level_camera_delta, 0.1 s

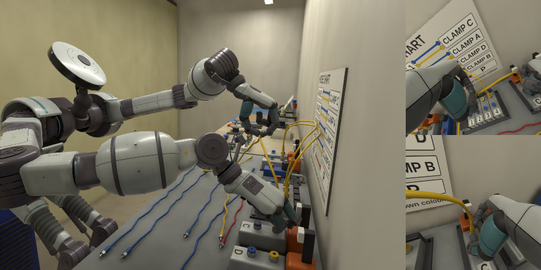R 193 356 570, 41 87 29, 59 -1 -81, 10, tips 24 36 133, 30 77 136, 9 55 83. L 181 173 757, 8 100 -1, -97 8 25, 0, tips 25 -48 134, 28 -66 137, 9 -56 79. Base. Camera 433, 0 22 98, 100 -1 0

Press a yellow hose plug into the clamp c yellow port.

R500500500500500500499t500500500i498502500m500499508 L500500500t501492496i502509495m500501501 B500500500
